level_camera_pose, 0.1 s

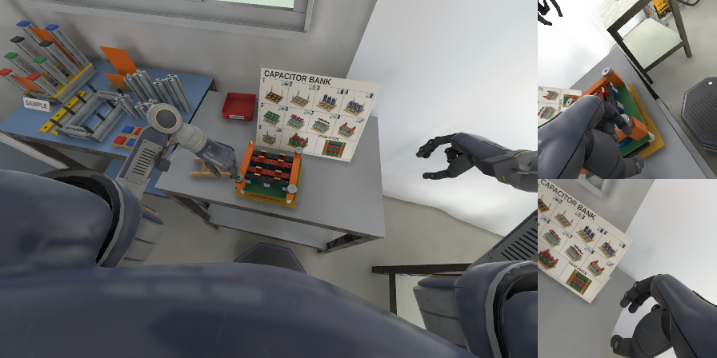R 389 376 232, -13 98 17, 11 -15 98, 40, tips 16 19 124, 24 74 126, 6 75 126, -10 40 66, -22 39 59. L -141 521 278, 0 100 0, -97 0 22, 20, tips 16 -20 125, 16 -66 124, 6 -43 74, -10 -40 66, -21 -39 59. Base. Head 12 63. Camera 661, 0 89 45, 100 0 0
R597594308487598517511485598040t500500500i500500500m500500500r500500500l500500500 L465630320500600500403500522020t500500500i500500500m500500500r500500500l500500500 B500500500 E500500

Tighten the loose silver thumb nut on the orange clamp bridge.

Rl500500499 L466630321500600500402500522025i497489501 E499500
